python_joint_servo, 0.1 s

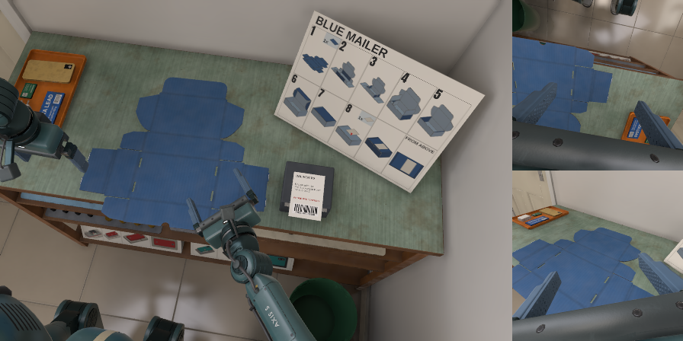R joints -6 84 -25 124 -57 -5 -71, 449 -262 163, 77 54 -33, 63 -73 26, 110. L joints 92 23 -79 103 -86 101 -100, 414 47 254, 0 0 -100, 0 100 0, 110. Torso joints 417. Base. Camera 156 -402 984, 40 7 -92, 19 -98 1
right.servo_j([-0.102, 1.468, -0.444, 2.162, -1.001, -0.087, -1.234])
right.gripper.move(0.110)
left.servo_j([1.602, 0.408, -1.383, 1.792, -1.498, 1.759, -1.749])
left.gripper.move(0.110)
torso.move(0.417)
base.move(0.000, 0.000, 0.000)

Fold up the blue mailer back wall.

right.servo_j([0.073, 1.353, -0.755, 2.183, -1.146, -0.385, -0.858])
left.servo_j([1.602, 0.408, -1.383, 1.792, -1.498, 1.759, -1.748])
